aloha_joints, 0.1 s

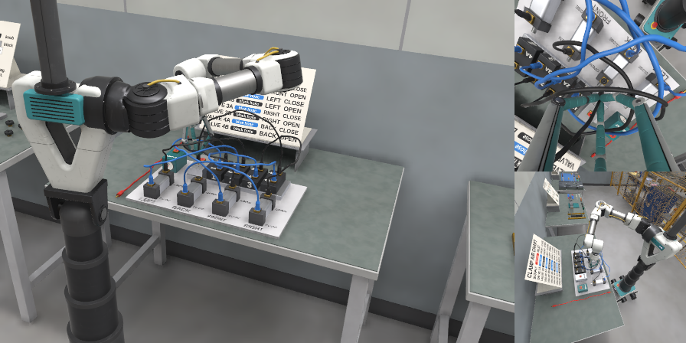R joints 102 50 -110 110 -96 75 150, 486 -186 1006, 14 -5 -99, 0 100 -5, 3, tips 0 -8 200, 5 3 199, -8 5 200. Torso joints 453. Base. Camera -1025 -635 1803, 86 14 -48, 18 -98 5
[1.778, 0.869, -1.928, 1.913, -1.668, 1.312, 2.615, 0.02, 0.000, -0.008, 0.200, 0.005, 0.003, 0.199, -0.008, 0.005, 0.200, 0.453, 0.000, 0.000, 0.000]

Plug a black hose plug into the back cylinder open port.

[1.764, 0.875, -1.959, 1.978, -1.770, 1.278, 2.691, 0.00, 0.000, 0.000, 0.197, -0.003, -0.002, 0.196, 0.002, -0.001, 0.196, 0.452, 0.000, 0.000, 0.000]
